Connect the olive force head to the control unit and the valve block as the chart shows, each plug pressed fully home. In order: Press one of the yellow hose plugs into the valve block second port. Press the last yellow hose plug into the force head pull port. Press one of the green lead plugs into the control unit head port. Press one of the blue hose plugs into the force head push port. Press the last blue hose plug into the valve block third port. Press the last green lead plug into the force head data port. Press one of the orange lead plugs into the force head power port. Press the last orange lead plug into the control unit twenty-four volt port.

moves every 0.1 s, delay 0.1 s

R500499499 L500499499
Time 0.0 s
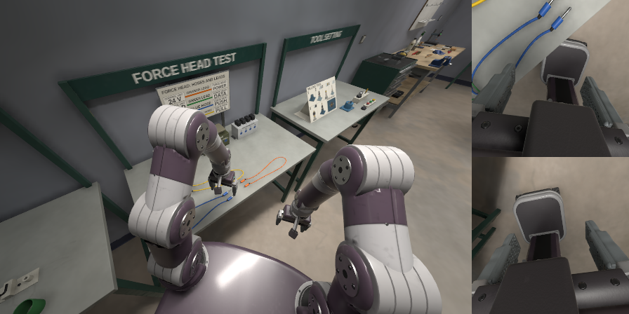C547 R560678313500600500596500471094e558554293 L488661347500600500596500472094e475545310

B502499503
B506495510
B511490520
B517485531
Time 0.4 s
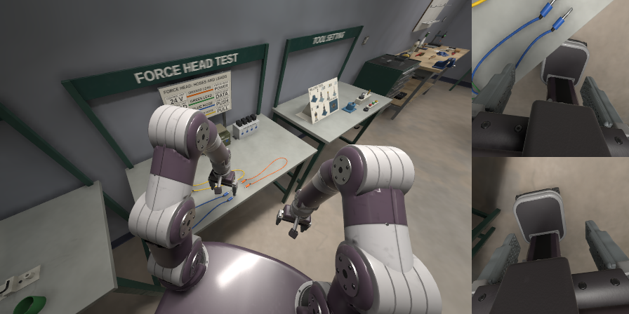C547 R560678313500600500596500471094e559554294 L488660348501600500596499472094e476545310

B524480541
B529476551
B534473558
B539470566
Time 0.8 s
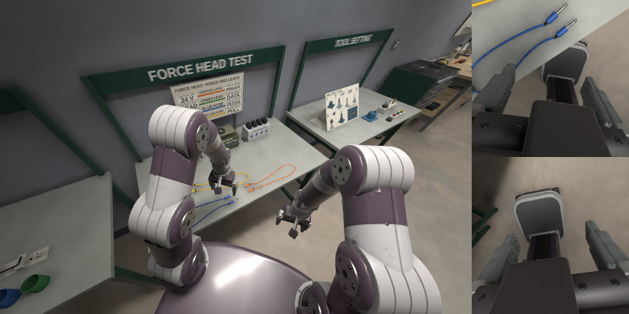C547 R560678313500600500596500471094e558554294 L488660348501600500596499472094e476545311

B541468571
B544466576
B547464580
B547463580
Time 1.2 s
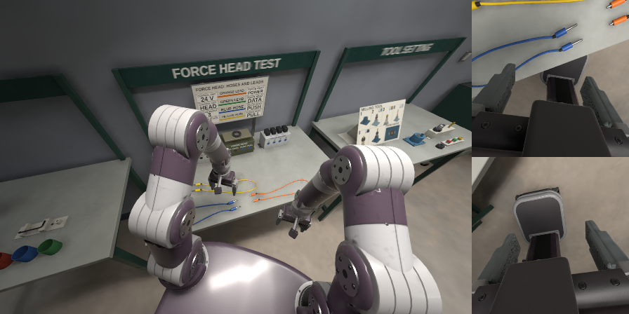C547 R560678313500600499596500471094e558554294 L488660348500600500596499472094e475545310

B548463582
B548463582
B546465578
B544466575
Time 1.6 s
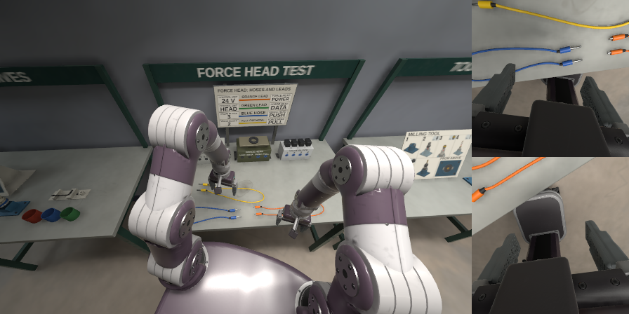C547 R559678313500600499596500471094e557554294 L488660347500600500596500472094e475545310

B540469569
B536471563
B532474556
B528477548
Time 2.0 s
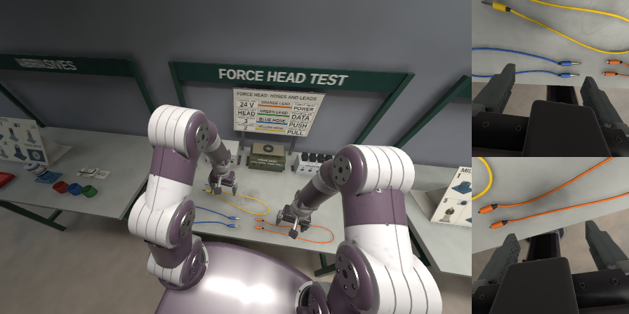C547 R559678313500600499596500471094e557554293 L488660347500600500596500472094e475545309

B522482538
B516487528
B510491518
hold
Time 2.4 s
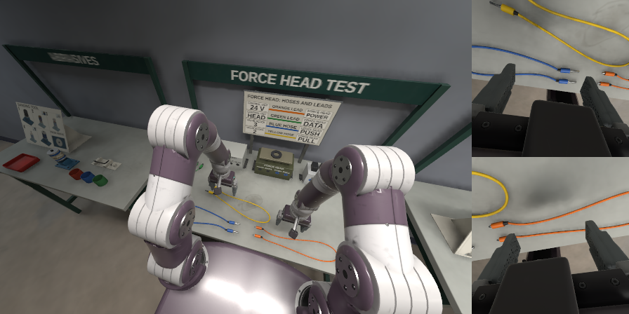C547 R559679312500600499596500471094e557554292 L488661347500600500596500472094e474545309

hold
hold
hold
hold
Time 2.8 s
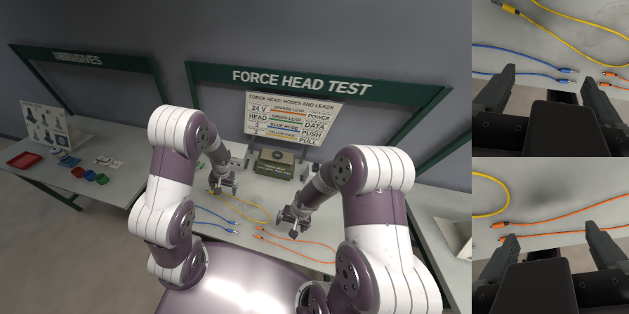C547 R560678313500600500596500471094e558554294 L488660347501600500596499472094e476545310

hold
hold
hold
hold
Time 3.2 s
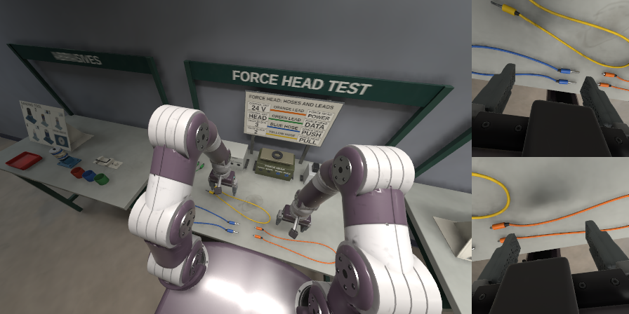C547 R560678313500600499596500471094e558554293 L488660347500600500596500472094e475545310

R500498499e500500497 L500502499e500503501
Re500502493 L500507500e500508501
Re499504490 L500512499e500513500
Re499505488 L500514499e500516499
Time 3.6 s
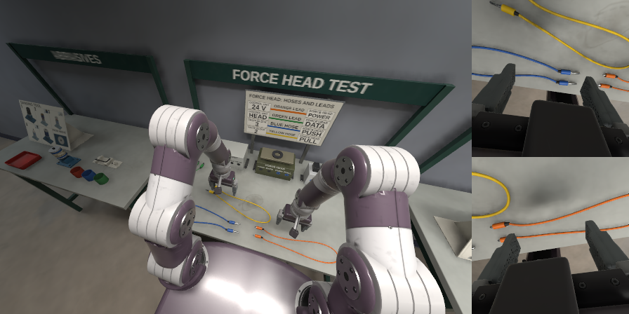C547 R560675313500600499596500471094e558552291 L488661347500600500596500472094e475546310

Re499505488 L500513499e500515499
R499500499e499505490 L500512499e500513500
Re499504494 L500508499e500509500
R500500499
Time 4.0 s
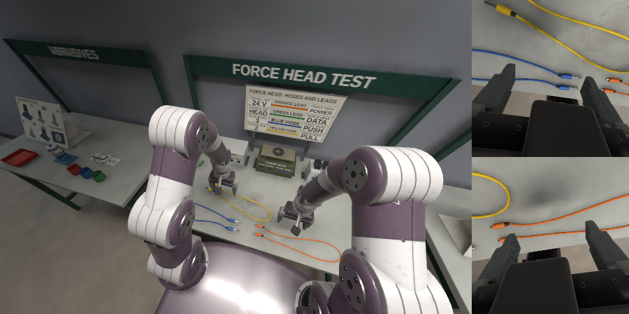C547 R559670313500600500596500471094e557548287 L488661347500600500596500472094e475546310

hold
hold
hold
B501500500
B509503500
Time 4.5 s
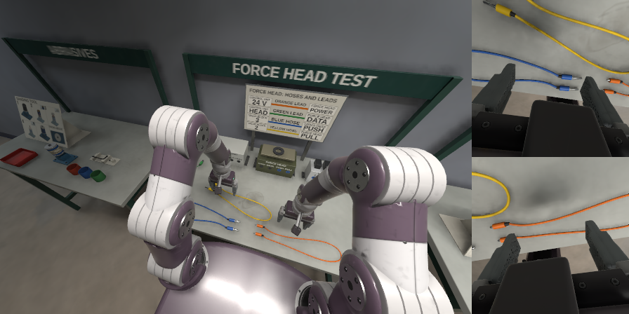C547 R560670313500600499596500471094e557548287 L488661347500600500596500472094e475546310

B518507501
B522508501
L499502504 B515505500
hold
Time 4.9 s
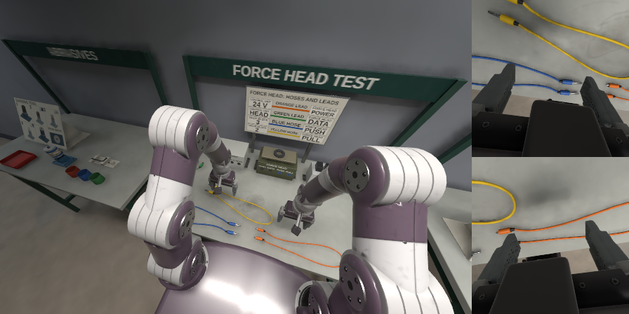C547 R560670313500600499596500471094e558548286 L488661347500600500596499472094e475546310

hold
hold
hold
hold
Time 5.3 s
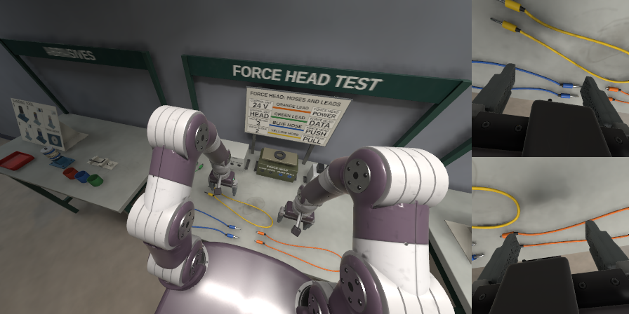C546 R559670313500600500596500471094e557548288 L488660348500600500596500472094e475546311

hold
hold
hold
hold
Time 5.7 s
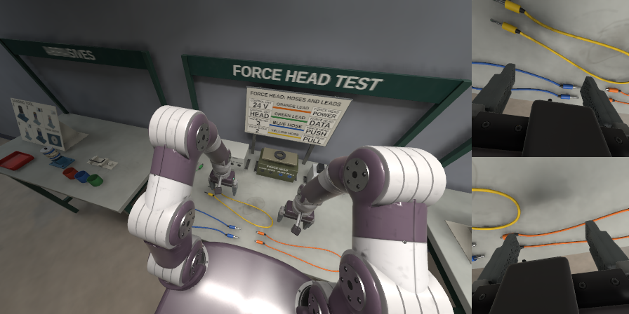C547 R560670313500600499596500471094e557548286 L488661347500600500596499472094e475546309

hold
R492498505500498500460 L496501498501497500460
R482496511501494500460 L492503496501492500460
R472495517503489499460 L488504494502487499460
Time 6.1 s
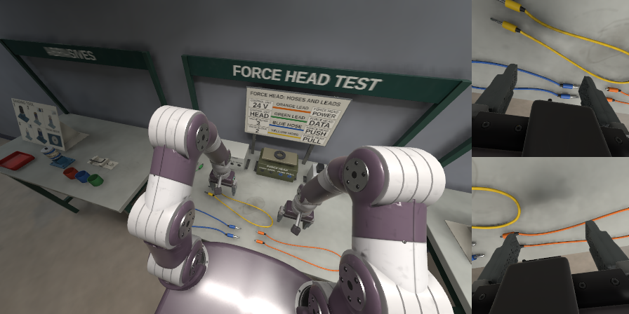C547 R557670315500600500596500474073e555548287 L487661347500600501597500475058e474546310

R465496521504485499468 L485504493503483499472
R462497524504483500500 L484504492504482500500
R461499525504481501500 L484505492504481500500
R462500525504481501500 L485505492504481501500
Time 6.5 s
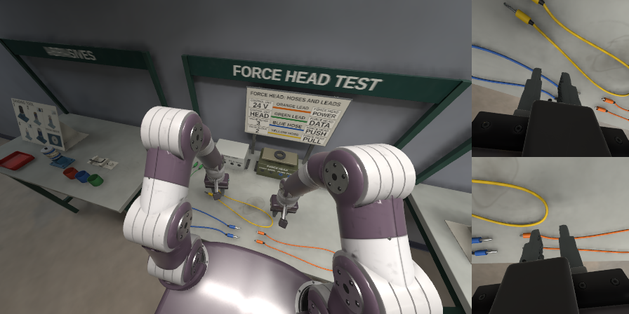C547 R543668324501600505600499495026e547550290 L481663344501600505600499499026e472545308

R461500525504482501500 L485505492503481501500
R461500524504482501500 L485505493503481501500
R461501524504481502500 L484505493504481501500
R461501524504481502500 L484505492504482501500
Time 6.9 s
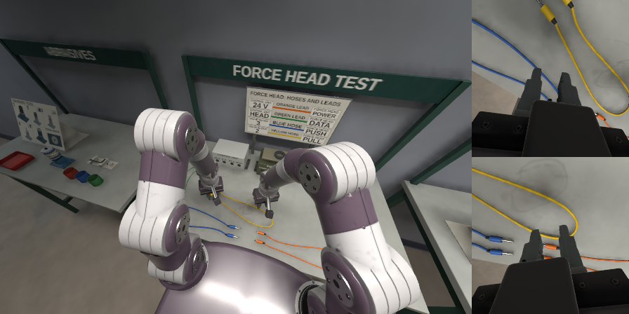C547 R527669335499600509597499522026e538554294 L474666342498600510596500528026e470546307

R461501524504482502500 L484505492503481502500
R460502524504482503500 L484505492503481502500
R461503524504482503500 L484505492503481503500
R462504524504482503500 L485505492503481503500
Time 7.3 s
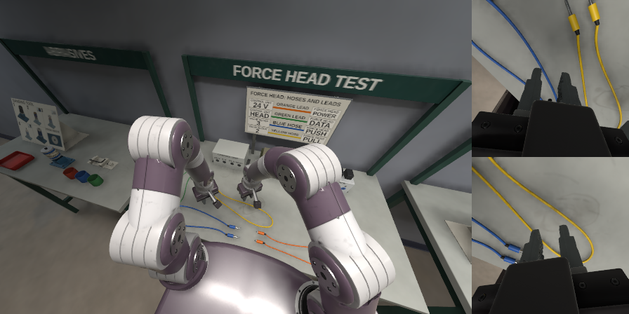C547 R510670346493599513588500547026e531560298 L467669339493599513585499553026e468549302

R462504523504482503500 L485504492503481503500e497507492
R461505524504481504500e492511507 L484505492503481503500e497505496
R461507523504481504500 L484506492502481503500e497506498
R462509524503482503500e492516507 L485506492502481503500e498507497
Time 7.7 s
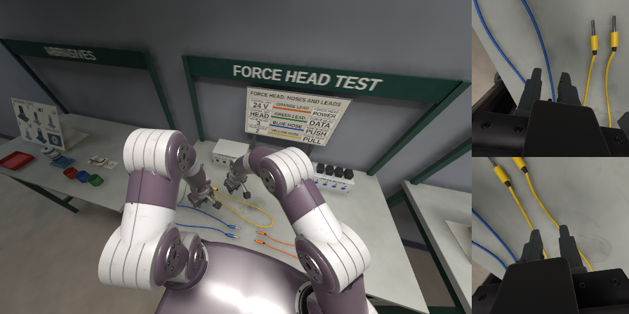C547 R494672356486598515572500569026e524569304 L460672336485598514567500574026e466552300

R463510523503482504500 L486506491502482503500e498507498
R463513522503481504500 L488506492502485503500
R467517519503482504500 L492506494501489502500
R475518514502487504500 L496503497501494501500e499503504
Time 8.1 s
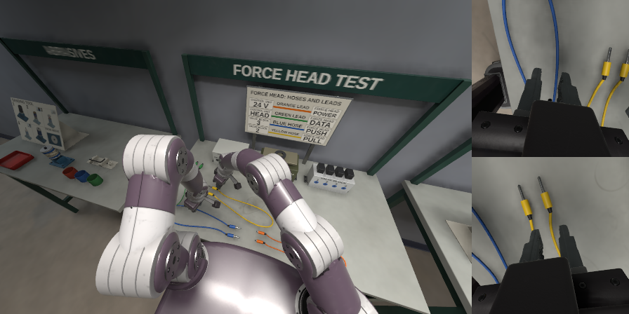C547 R478677366478597513551500586026e518583310 L455674333478597512547500588026e466554299

R485519509502492503500 L499501498e500500504
R494512504501496502500 Le500499502
R499504500
hold
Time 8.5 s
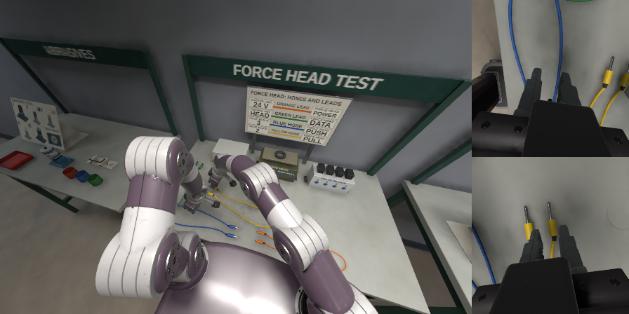C547 R472684370474596512542501591026e517590312 L454675333477597512544500590026e466554300

hold
hold
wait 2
R501498499 L501498498
hold
